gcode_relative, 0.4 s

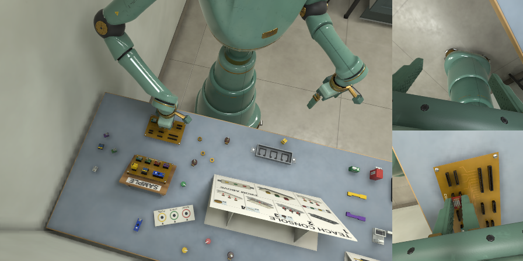R 185 -406 862, -2 1 -100, 78 -62 -2, 15. L 372 176 941, 0 0 -100, 0 -100 0, 110. Base. Camera 616 -485 1896, -32 15 -94, 41 91 0

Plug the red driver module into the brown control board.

T1 G91 G1 X-0.3 Y-0.9 Z-3.8 A0.0 B0.0 C0.0 S7.3
